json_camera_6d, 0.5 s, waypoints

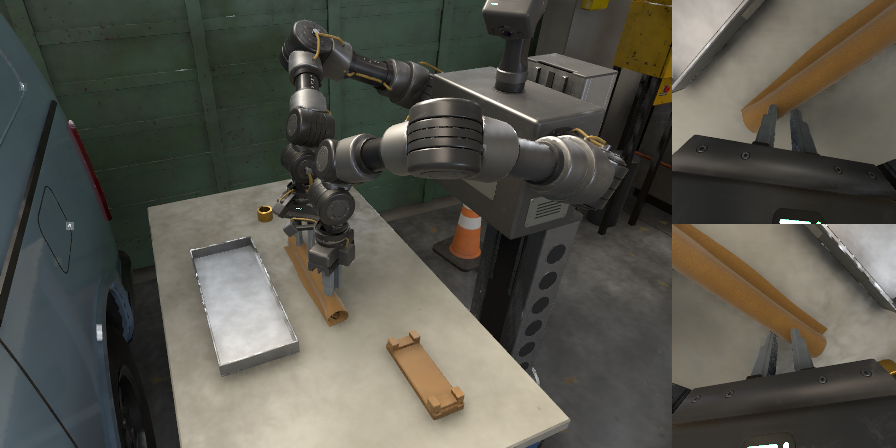R -73 42 1114, 1 84 55, -95 -16 27, 20. L -8 130 978, 1 84 55, 47 -49 74, 20. Base. Camera 690, -1 -84 -55
{"right": {"position": [-0.073, 0.042, 1.114], "rotation": [-0.312, 0.522, -0.794, -0.950, -0.161, 0.268], "gripper": 0.020}, "left": {"position": [-0.008, 0.130, 0.978], "rotation": [-0.883, -0.253, 0.395, 0.469, -0.488, 0.736], "gripper": 0.020}, "base": [0.000, 0.000, 0.000]}

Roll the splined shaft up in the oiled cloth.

{"right": {"position": [-0.142, 0.065, 1.095], "rotation": [-0.311, 0.525, -0.792, -0.950, -0.157, 0.269], "gripper": 0.017}, "left": {"position": [-0.077, 0.153, 0.959], "rotation": [-0.883, -0.251, 0.397, 0.469, -0.491, 0.734], "gripper": 0.020}, "base": [0.000, 0.000, 0.000]}
